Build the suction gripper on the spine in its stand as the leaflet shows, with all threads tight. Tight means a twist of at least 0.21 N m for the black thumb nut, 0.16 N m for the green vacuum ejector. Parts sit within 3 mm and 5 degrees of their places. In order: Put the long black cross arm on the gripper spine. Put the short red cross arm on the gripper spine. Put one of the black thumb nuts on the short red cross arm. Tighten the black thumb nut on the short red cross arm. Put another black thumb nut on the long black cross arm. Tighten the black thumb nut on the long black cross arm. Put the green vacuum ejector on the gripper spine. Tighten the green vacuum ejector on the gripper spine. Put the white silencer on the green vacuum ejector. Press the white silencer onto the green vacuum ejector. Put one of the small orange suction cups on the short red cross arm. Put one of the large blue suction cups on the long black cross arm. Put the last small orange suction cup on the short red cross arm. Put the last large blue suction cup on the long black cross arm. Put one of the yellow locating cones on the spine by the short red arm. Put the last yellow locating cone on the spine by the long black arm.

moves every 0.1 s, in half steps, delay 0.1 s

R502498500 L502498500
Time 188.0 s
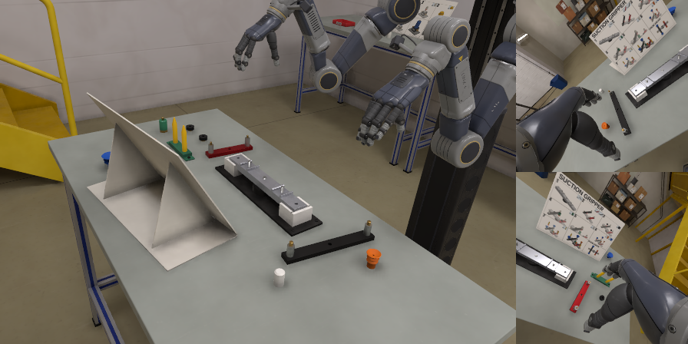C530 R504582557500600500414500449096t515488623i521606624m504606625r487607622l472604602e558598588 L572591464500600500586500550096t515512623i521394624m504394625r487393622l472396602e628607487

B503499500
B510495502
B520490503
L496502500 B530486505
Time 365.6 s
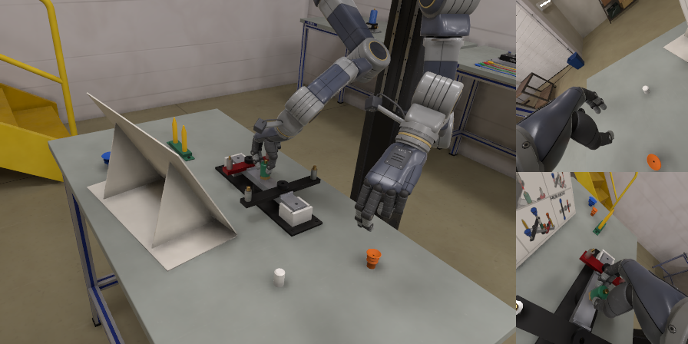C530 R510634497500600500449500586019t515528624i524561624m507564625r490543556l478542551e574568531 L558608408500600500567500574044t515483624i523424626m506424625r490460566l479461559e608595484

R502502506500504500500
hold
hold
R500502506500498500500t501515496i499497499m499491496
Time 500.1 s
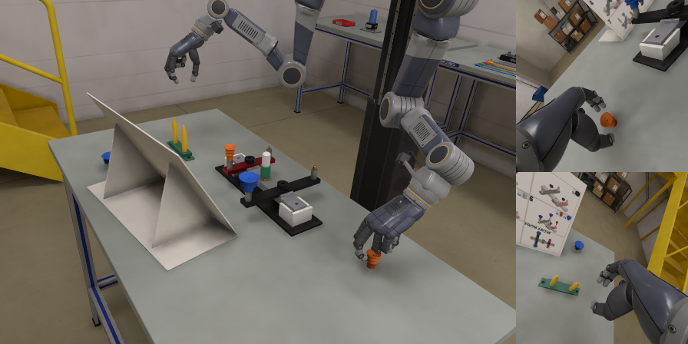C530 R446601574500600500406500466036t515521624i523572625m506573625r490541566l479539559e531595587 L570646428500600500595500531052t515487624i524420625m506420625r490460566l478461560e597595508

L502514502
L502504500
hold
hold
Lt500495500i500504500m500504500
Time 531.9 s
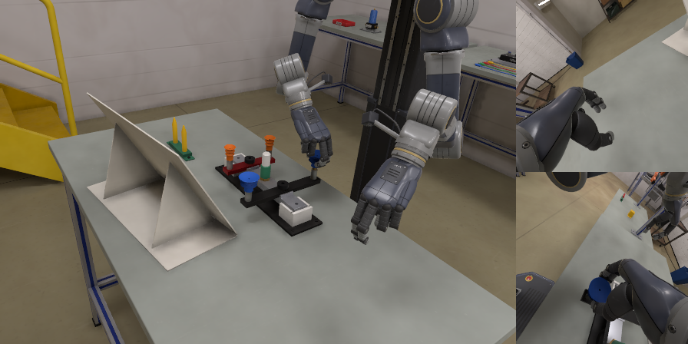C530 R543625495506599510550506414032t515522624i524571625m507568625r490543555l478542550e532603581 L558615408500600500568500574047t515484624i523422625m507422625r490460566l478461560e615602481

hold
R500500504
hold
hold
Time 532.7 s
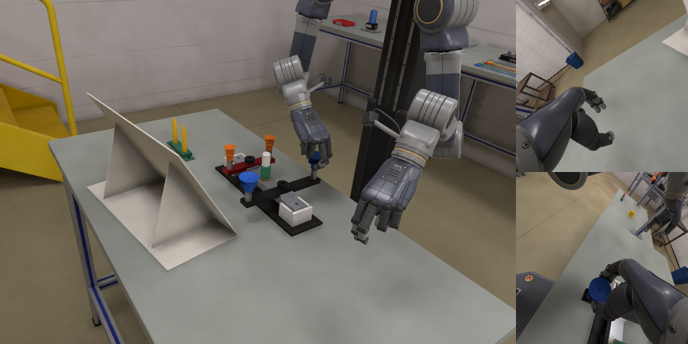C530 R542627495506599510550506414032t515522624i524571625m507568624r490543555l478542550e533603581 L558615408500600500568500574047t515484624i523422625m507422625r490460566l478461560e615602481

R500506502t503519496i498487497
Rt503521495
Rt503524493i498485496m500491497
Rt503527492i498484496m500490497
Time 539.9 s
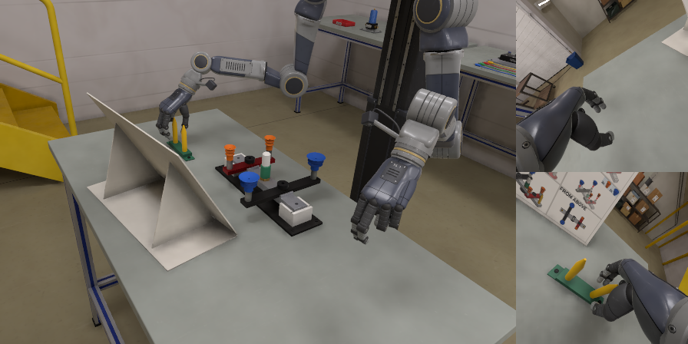C530 R438644564500600500422500438039t515519624i524573625m506574626r490540566l479539559e533603587 L557615409500600500568500574047t515484624i523422625m507422625r490460566l478461560e615602481

hold
R502498502
Rt500504500i500495500m500495500
Rt500505500
Ri500494500m500494500
Rt500504500i500494500m500494500
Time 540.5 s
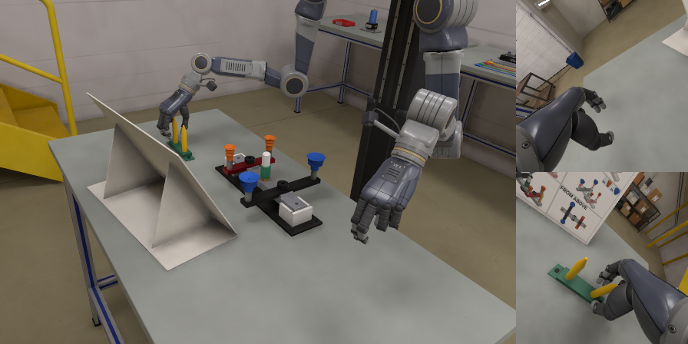C530 R438644564500600500422500438032t515523624i524570626m506570626r490540566l479539559e533603587 L557615409500600500568500574047t515484624i523422625m507422625r490460566l478461560e615602481

Rt500504500i500494500m500494500
Rt500504500i500494500m500494500
Rt500504500i500494500m500494500
Rt500504500i500494500m500494500
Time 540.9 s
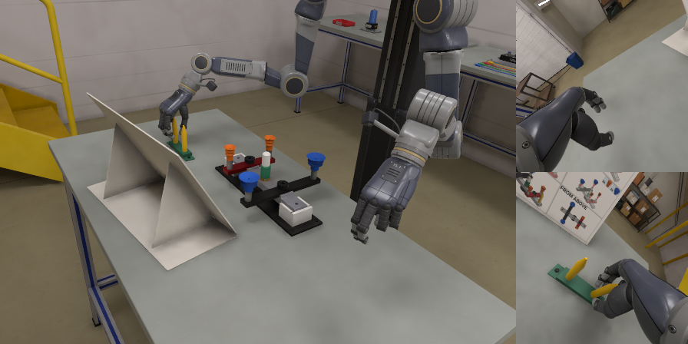C530 R438644564500600500422500438020t515527624i524562626m506563626r490540566l479539559e533603587 L557615409500600500568500574047t515484624i523422625m507422625r490460566l478461560e615602481

Rt500504500i500494500m500494500
Rt500504500i500494499m500494499
Rt500499500i500494499m500499499
Rt500505498i499498499m500497498r500500499
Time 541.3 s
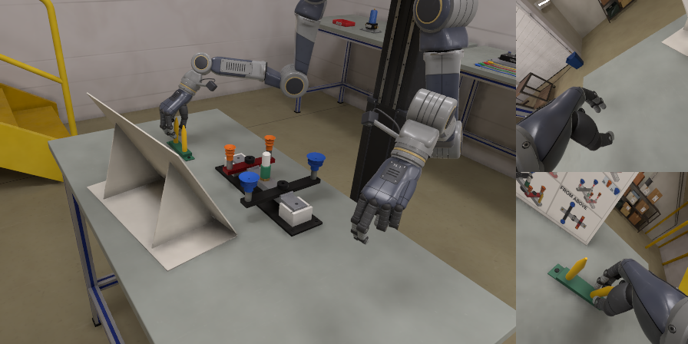C530 R438644564500600500422500438010t515530625i524555626m506556626r490540566l479539559e533603587 L557615409500600500568500574047t515484624i523422625m507422625r490460566l478461560e615602481

Rt501512497i498497499m500496498r500500497l500500498
Rt502515496i498497498m500495498
Rt501512497i499495498r500500497l501500497
Ri499493498m499493497r500500497
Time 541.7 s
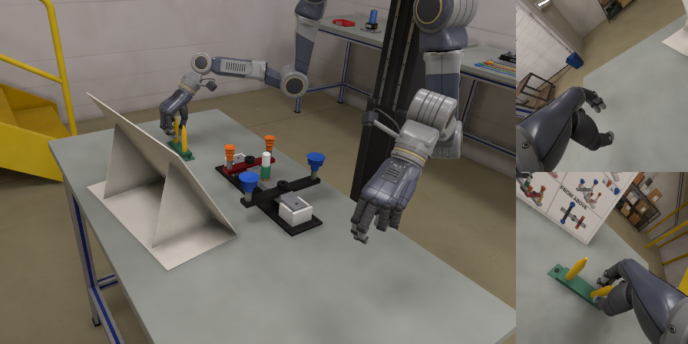C530 R438644564500600500422500438008t515533624i524555625m506556625r490540564l479539558e533603587 L557615409500600500568500574047t515484624i523422625m507422625r490460566l478461560e615602481

Rr500500497l501500498
Rr500500497l500500498
hold
R502494502r500501497l500500498
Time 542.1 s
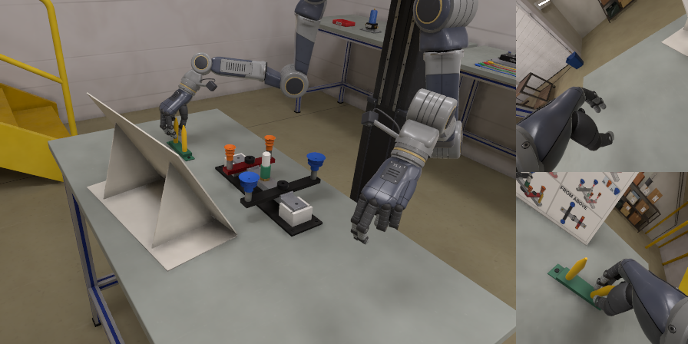C530 R438644564500600500422500438008t515532624i524554626m506556625r490540561l479539555e533603587 L557615409500600500568500574047t515484624i523422625m507422625r490460566l478461560e615602481

R502474502
R502450502m500494498r500501498l500501498
R508422496500494500500
R516402488500486500500
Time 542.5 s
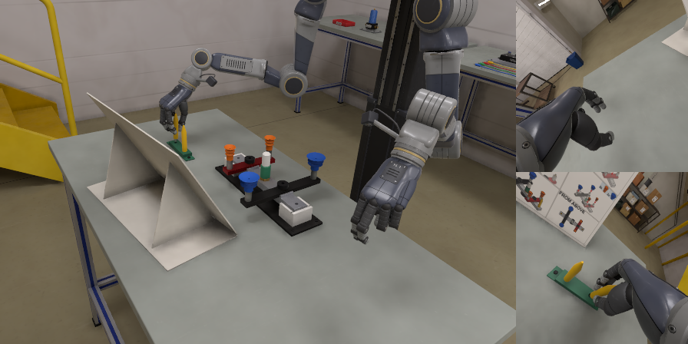C530 R438636564500600500422500437007t515532624i524554626m506555626r490541558l479540552e531603587 L557615409500600500568500574047t515484624i523422625m507422625r490460566l478461560e615602481

R533398477500480500500t501512496i498494497m500494497r499501499l500501499
R549408463500474498500t501514496i498493497
R567428452500470498500t502516495i498492497m500493496r500501499l500501499
R581450446500468498500i498492497m500492496r500501499
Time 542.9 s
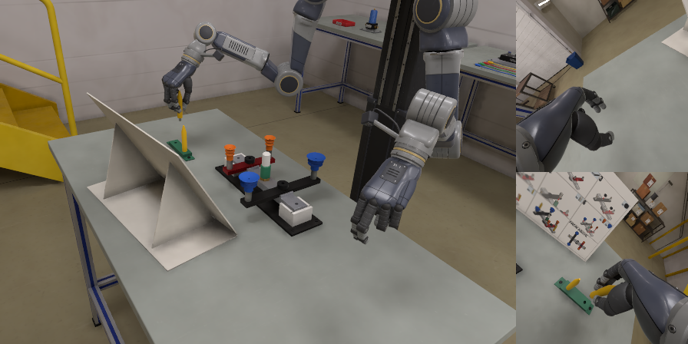C530 R446616558499600500433500426007t515533624i524554625m506555626r490542557l478541551e529602588 L557615409500600500568500574047t515484624i523422625m507422625r490460566l478461560e615602481

R590470440498466498500
R592484434498464498500
R594496434500464498500
R594504434500466498500
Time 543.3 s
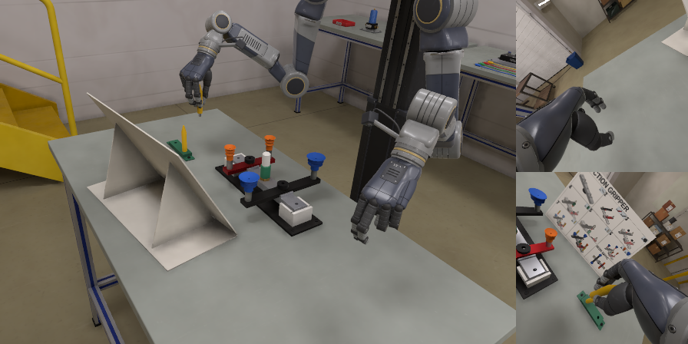C530 R463610546500600500451500413007t515533624i524554626m506556626r490543556l478542551e534603586 L558615409500600500568500574047t515484624i523422625m507422625r490460566l478461560e615602481

R590516436500468500500
R586528438498470500500t501511497i499494498m499494497
R578546444498476498500
R563560452500482498500
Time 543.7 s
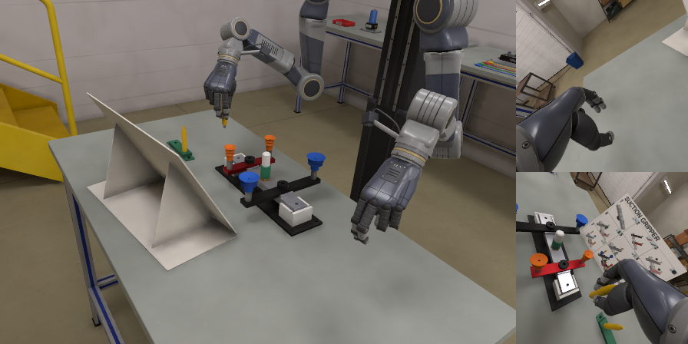C530 R482614532500600500473500404007t515533624i524554626m506556626r490543556l478542551e545604584 L558615408500600500568500574047t515484624i523422625m507422625r490460566l478461560e615602481

R539558471500488500500
R516544488t501513496i498493497
R504522498t501511497i498494498
R500506502
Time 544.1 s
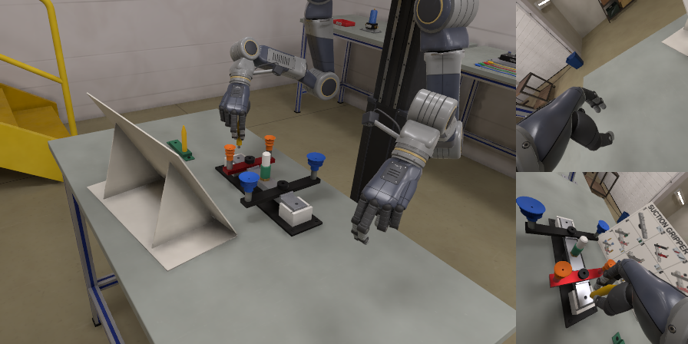C530 R492626525500600500483500401007t515533624i524554625m506555625r490543556l478542551e556603583 L558615408500600500568500574047t515484624i523422625m507422625r490460566l478461560e615602481

hold
hold
hold
hold
R500514502
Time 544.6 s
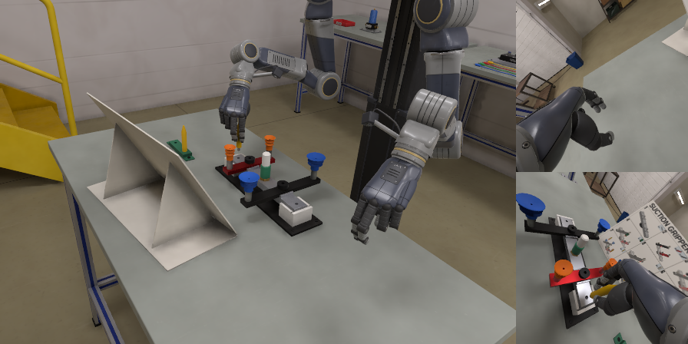C530 R492626525500600500483500402007t515533624i524554626m506555625r490543556l478542551e556603583 L558615408500600500568500574047t515484624i523422625m507422625r490460566l478461560e615602481

R500526500498500498500
R500526500
R500520502
R500518502
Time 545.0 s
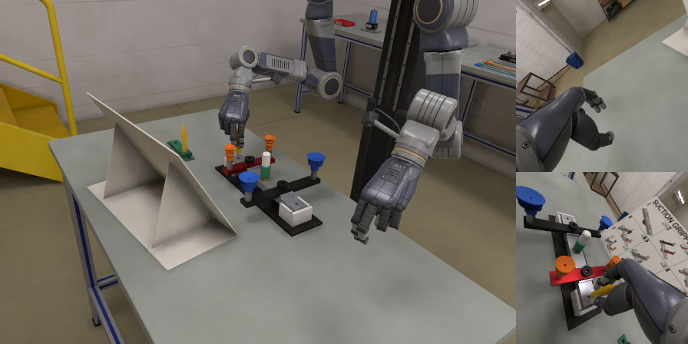C530 R491631525501600499483500402007t515533624i524554626m506555625r490543556l478542551e558603583 L558615408500600500568500574047t515484624i523422625m507422625r490460566l478461560e615602481

R502512502
R502506502
hold
Rt501512496i498493497
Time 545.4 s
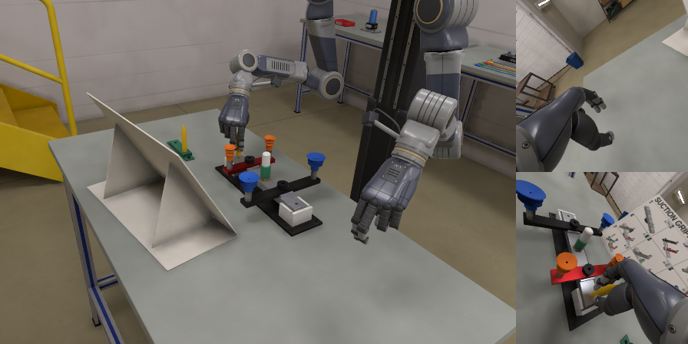C530 R492633525501600499483499402007t515533624i524554626m506555625r490543556l478542551e559602583 L558615408500600500568500574047t515484624i523422625m507422625r490460566l478461560e615602481

Rt501514496
Rt501516494i498491496m500493496
R500504502m500493497e504498492
R500508502t501513496i498493497m500494497e504498492
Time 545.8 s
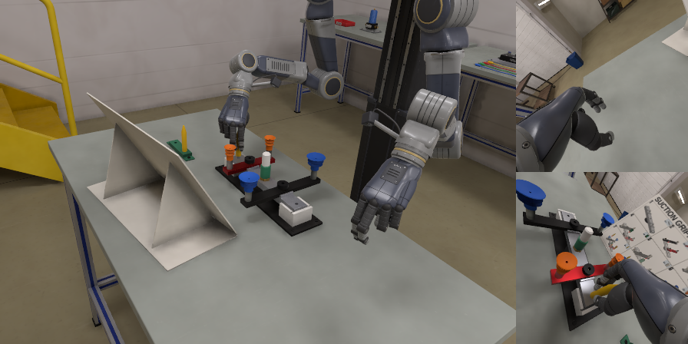C530 R491633525501600499483499402006t514533624i524554625m506556625r490543556l478542551e559602582 L558615408500600500568500574047t515484624i523422625m507422625r490460566l478461560e615602481

R500512504t502511497i498494498m500494498
R502512502t502513496i498493497m500493497
R502514502t502515496
R500516504t502516495i498492496m500492496
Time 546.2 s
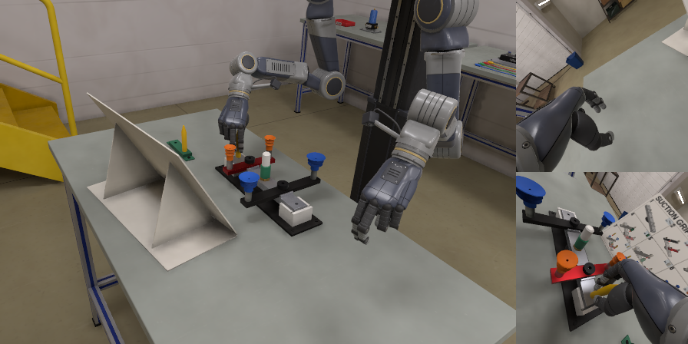C530 R491635525501600499483499402007t514533624i524554625m506556625r490543556l478542551e559602582 L558615408500600500568500574047t515484624i523422625m507422625r490460566l478461560e615602482

Ri498492497
hold
hold
R502504502t501508498i499496499m500496499
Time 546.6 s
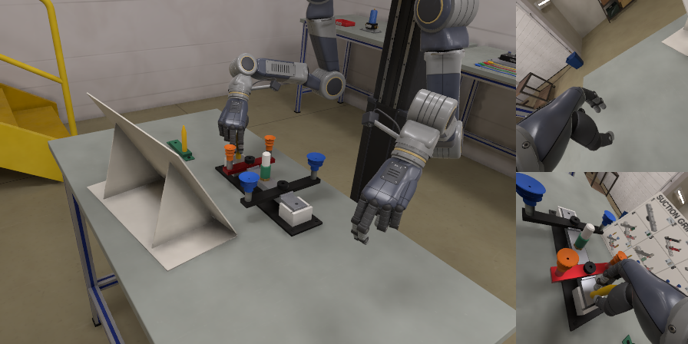C530 R491636525501600499483499402006t514533624i524553625m506556625r490543556l478542551e560602582 L558615408500600500568500574047t515484624i523422625m507422625r490460566l478461560e615602481

R502500504t500499500i500500499m500499500
R502500504500504500500t500498500i500501500m500501500
R500500502500508500500t500497500i500503500m500503500
R502500502500508500500t500497500i500504500m500504500
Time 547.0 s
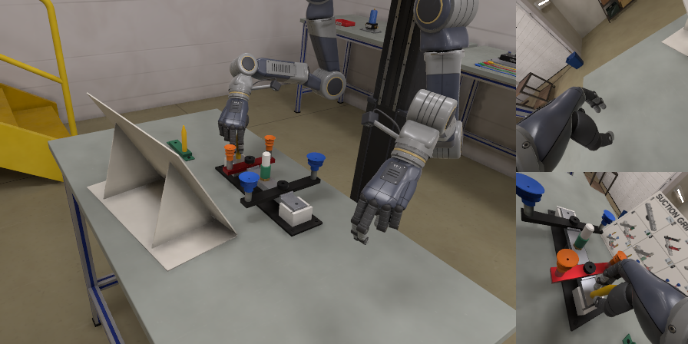C530 R491635525501600499481499402010t514531624i525555625m507557626r490543556l478542551e560602582 L557615408500600500568500574047t515484624i523422625m507422625r490460566l478461560e615602481

R502498504500506500500t500493500i500510500m500511500r500499502l500499501
Rt501492500i499514500m500512499r500497503l501497503
R500498502t501495500r500498506l501498505
Rm500504500r500499504
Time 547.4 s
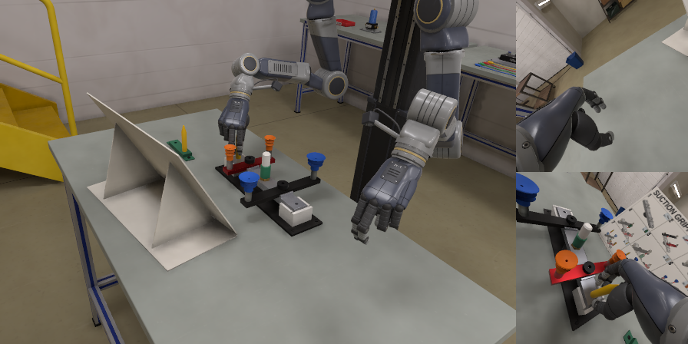C530 R491635525501600499477500403032t515523624i524569625m507570625r490540560l479539554e562602582 L558615408500600500568500574047t515484624i523422625m507422625r490460566l478461560e615602481

Rr500500503l500500502
R502496502t500497500i500503500m500503500r500500502l500500502
R502476502m500503500r500500502
R502452502r500500502l500500502
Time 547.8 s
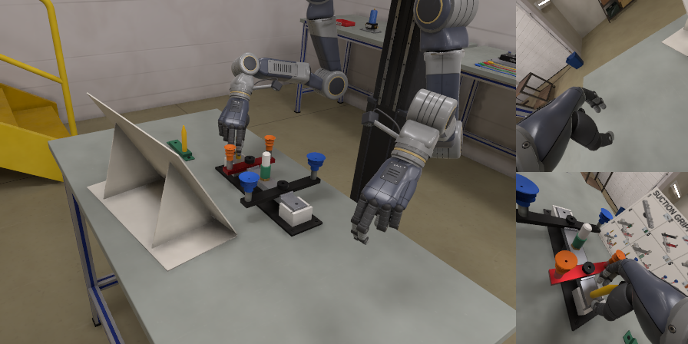C530 R491633525501600499477500403037t515521624i524573625m507573625r490540563l478539557e561602582 L558615408500600500568500574047t515484624i523422625m507422625r490460566l478461560e615602481

R498422502i500501500r500500502
R492406508500502500500r500500502l501500502
R459430527500510500500
R425466546500518500500
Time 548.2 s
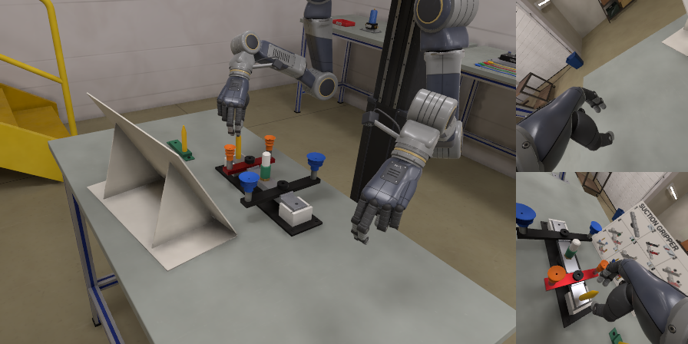C530 R489618526500600499476499403039t515520624i524574625m507574625r490540565l479539559e554603583 L558615408500600500568500574047t515484624i523422625m507422625r490460566l478461560e615602481

R406490556500526500500
R404502557500532500500
R406508558500536500500
R408510558500536500500
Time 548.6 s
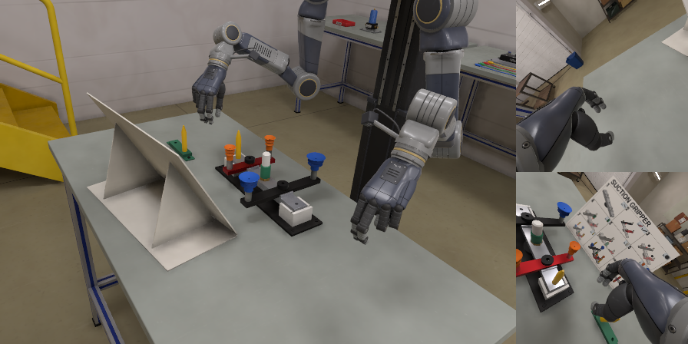C530 R469616537501600499456500410039t515520624i524574625m507574625r490540566l479539560e541604585 L557615408500600500568500574047t515484624i523422625m507422625r490460566l478461560e615602481

R412518556502532502500
R419526554502526502500
R441528538500516502500
R467526521500506502500
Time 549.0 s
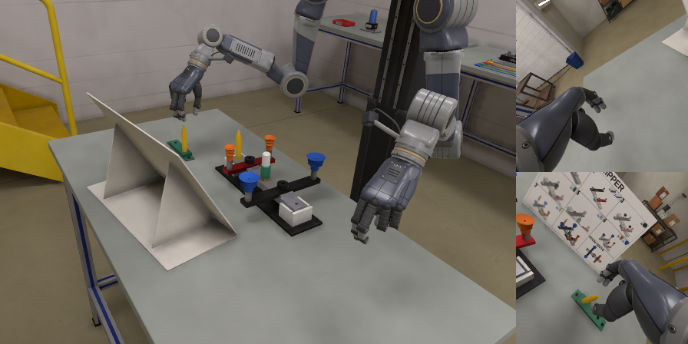C530 R449622549501600499437500422039t515520624i524574625m507574625r490540566l479539560e531602587 L557615409500600500568500574047t515484624i523422625m507422625r490460566l478461560e615602482

R490516510
hold
hold
hold
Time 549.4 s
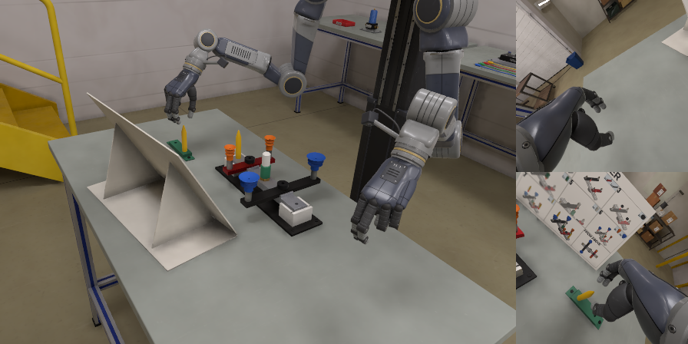C530 R448624550500600500437500423039t515520624i524574625m507574625r490540566l479539560e531602587 L558615409500600500568500574047t515484624i523422625m507422625r490460566l478461560e615602482

hold
R500518498
R500536496
R502552494
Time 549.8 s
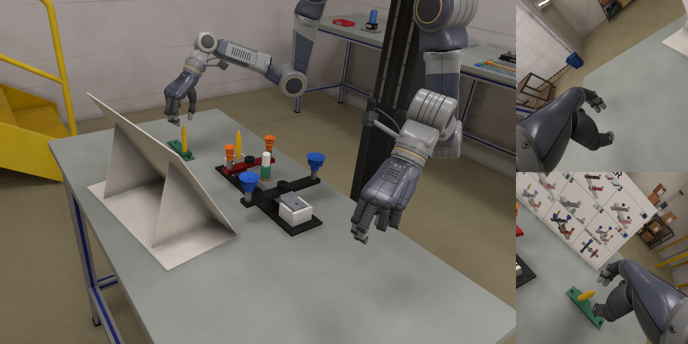C530 R447628550500600500437500423039t515520624i524574625m507574625r490540566l479539560e532603587 L557615409500600500568500574047t515484624i523422625m507422625r490460566l478461560e615602482

R500558496
R500556498
R500548500
R502538502
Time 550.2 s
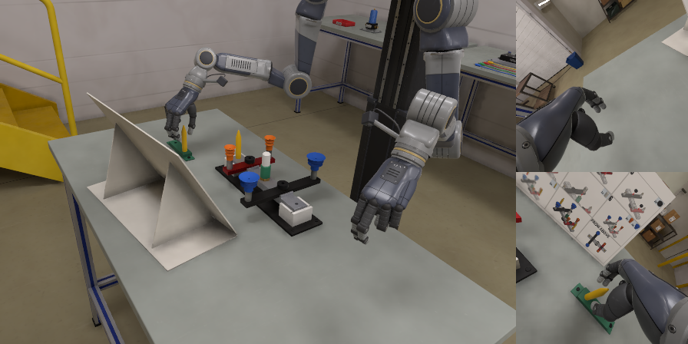C530 R447640549500600500437500423039t515520624i524574625m507574625r490540566l479539560e535603586 L557615408500600500568500574047t515484624i523422625m507422625r490460566l478461560e615602482

R502526502
R502512502
hold
R502500502
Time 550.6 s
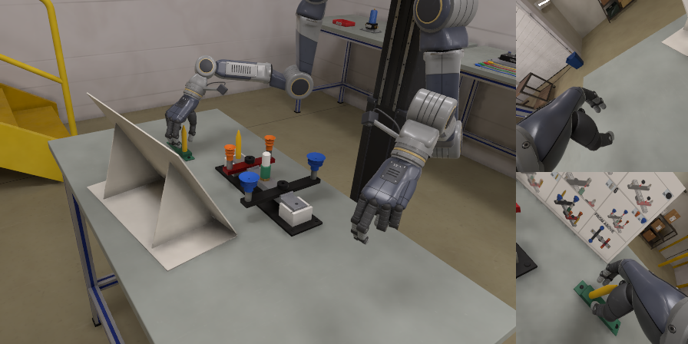C530 R447643549500600500437500423039t515520624i524574625m507574625r490540566l479539560e536603585 L557615408500600500568500574047t515484624i523422625m507422625r490460566l478461560e615602482

hold
Rt500503500i500497500m500496500
Rt500504500i500496500m500495500
Ri500496500m500495500
Rt500503500i500496500m500495500
Rt500503500i500496500m500495500
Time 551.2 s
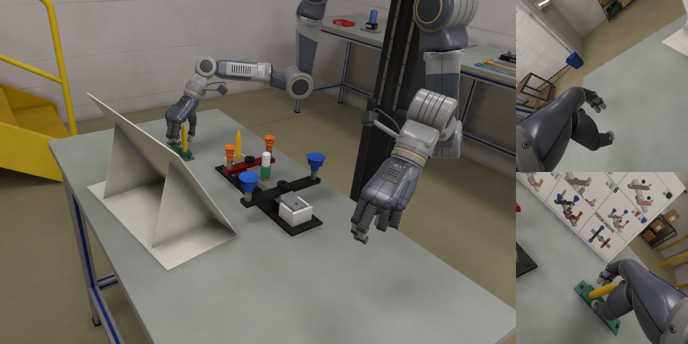C530 R447643549500600500437500423031t515523624i524570625m507569625r490540566l479539560e536603585 L557615409500600500568500574047t515484624i523422625m507422625r490460566l478461560e615602482

Ri500496500m500495500
Rt500503500i500496500m500495500
Rt500503500i500496500m500495500
Rt500503500i500496500m500495500
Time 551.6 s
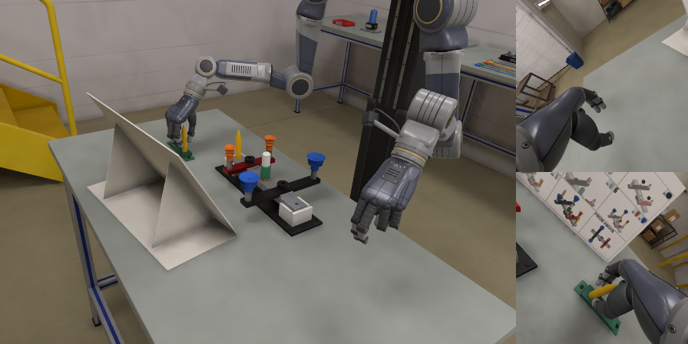C530 R447643549500600500437500423021t515527624i524564625m507562625r490540566l479539560e536603585 L557615408500600500568500574047t515484624i523422625m507422625r490460566l478461560e615602482

Rt500503500i500496500m500495500
Rt500503500i500496500m500495500
Rt500504500i500496500m500495500
Rt500504500i500495500m500495500
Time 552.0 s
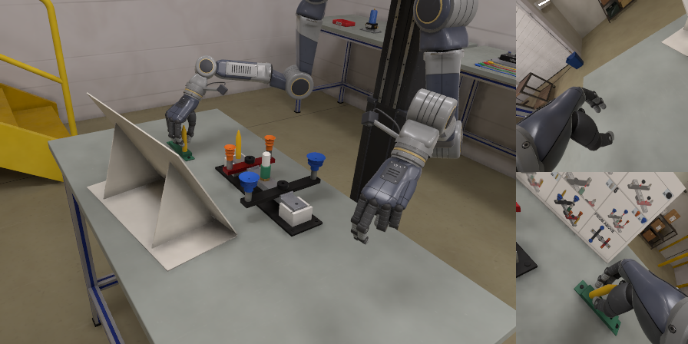C530 R447643549500600500437500423013t515530624i524560625m507556625r490540566l479539560e536603585 L557615408500600500568500574047t515484624i523422625m507422625r490460566l478461560e615602482

Rt500499500i500495500m499500500
Ri500495500m500500499
R502500500t500506498i499499499m500496498
Rt501514496i499498498m500493497r500501498l500500498
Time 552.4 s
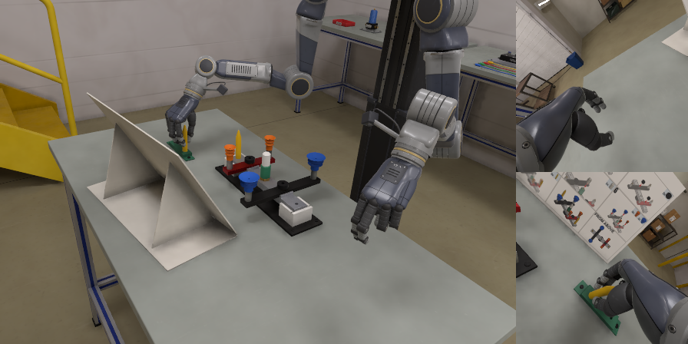C530 R447643549500600500437500423011t515529624i524555626m506555625r490540566l479539560e536603585 L557615408500600500568500574047t515484624i523422625m507422625r490460566l478461560e615602482

Rt501513497m499494498r500500497
Rt501512497i499496498r500500497l501500497
R502494502t501512497i498494498m499493497r500500497
R502476502i498493498r500500497l501500497
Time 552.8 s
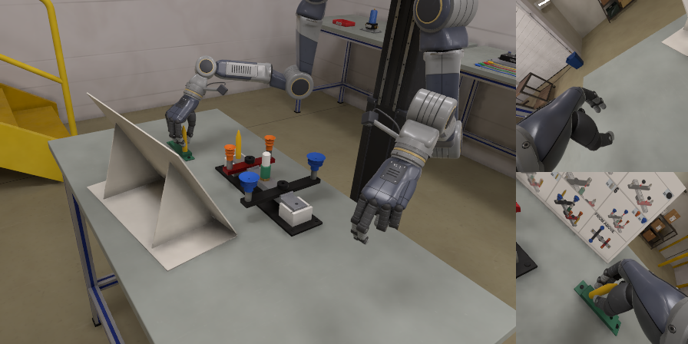C530 R447643549500600500437500423007t515533624i524557625m506553625r490540563l479539557e536603585 L557615409500600500568500574047t515484624i523422625m507422625r490460566l478461560e615602482

R500452502r500500497
R502424498500496500500t501512497r500500497l500500498e476496513
R508404492500492500500i499493497r500501497l500500498
R520396483500488500500t501514496i499492497m500493497
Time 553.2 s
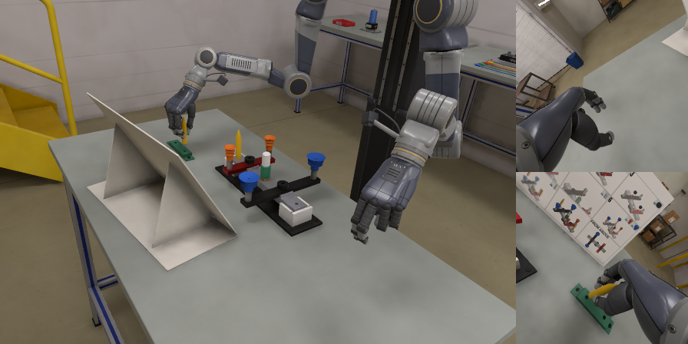C530 R447634549500600500438500422007t515533624i523556625m506553625r490540560l479539554e534603587 L557615408500600500568500574047t515484624i523422625m507422625r490460566l478461560e615602482

R535398469500484500500t501515495i498491497m500492496l500501498
R547412455500482498500t501516495r499501498
R558430444500482498500l500501499
R566452434500480500500r499501499l500501499
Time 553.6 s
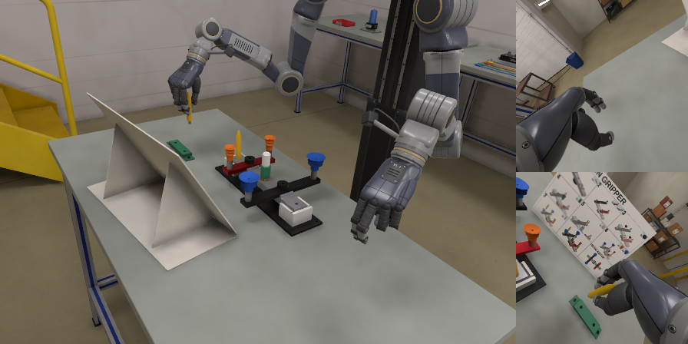C530 R454613542500600500446500416006t516533624i524556625m507553625r490541557l479540552e527602588 L557615409500600500568500574047t515484624i523422625m507422625r490460566l478461560e615602482

R572470430500478500500
R576484426498476498500
R576492422498476498500
R576496424500476500500
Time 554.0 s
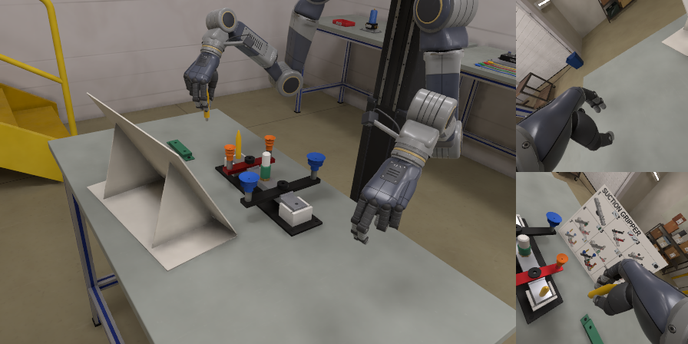C530 R471605525500600500463500407006t516533624i524556626m507553625r490542556l478541551e527602585 L558615408500600500568500574047t515484624i523422625m507422625r490460566l478461560e615602482

R578498426500476500500
R580498426498476500500
R580498424498474500500e480496489
R580498424500474500500
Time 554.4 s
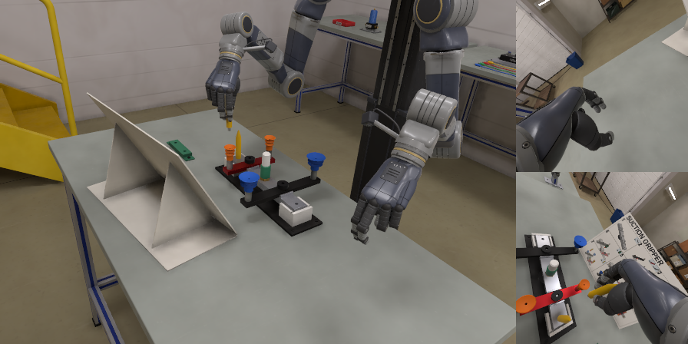C530 R486605510500600500478500402006t516533624i524556626m507553625r490542556l478541551e527602583 L557615408500600500568500574047t515484624i523422625m507422625r490460566l478461560e615602482

R578498424500476500500
R578498424498476498500
R580502426498478498500
R580508426498480500500
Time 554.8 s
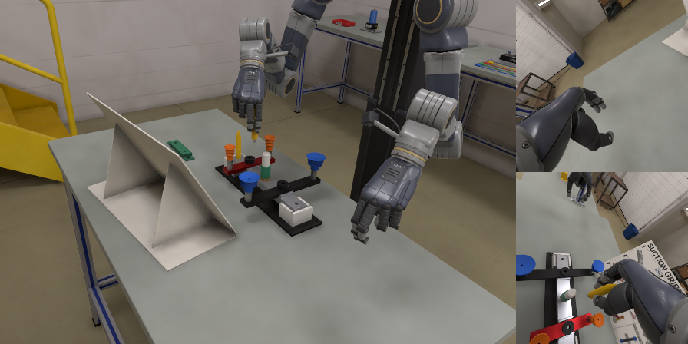C530 R506605491500600501499501400006t516533624i524556626m507553625r490542556l478541551e518599576 L557615408500600500568500574047t515484624i523422625m507422625r490460566l478461560e615602481

R582516428498480500500
R578528430498480500500
R570544434498482500500
R553564445498486500500
